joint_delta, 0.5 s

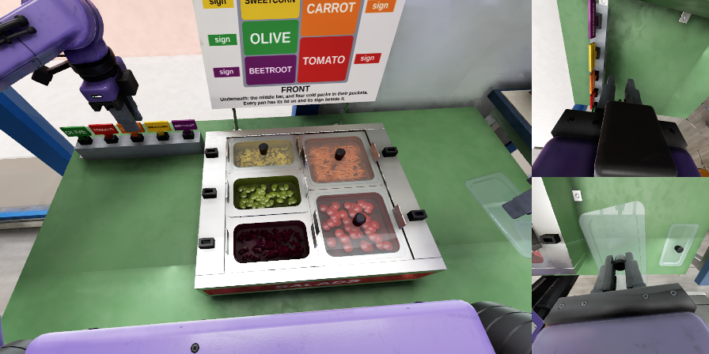R joints 110 118 95 131 37 149 -57, 271 -468 967, 0 -1 -100, 18 -98 1, 21. L joints 109 53 82 95 -38 -118 -8, 526 258 972, 1 0 -100, -100 0 -1, 21. Torso joints 661. Base. Head -4 58. Camera 119 -5 1363, 53 -4 -85, -7 -100 0

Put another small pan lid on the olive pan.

R605300380565655393639480 B500500500 E500500
